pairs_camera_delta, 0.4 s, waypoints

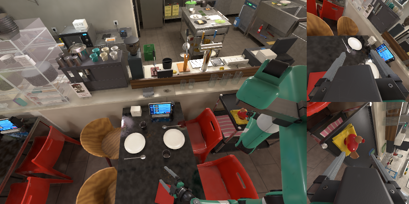R 814 97 1081, 46 -4 89, 34 -91 -22, 80. L 67 466 816, -59 -22 78, 34 -94 -1, 80. Base. Camera 2026, -7 -62 -78

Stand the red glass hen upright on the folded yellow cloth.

done
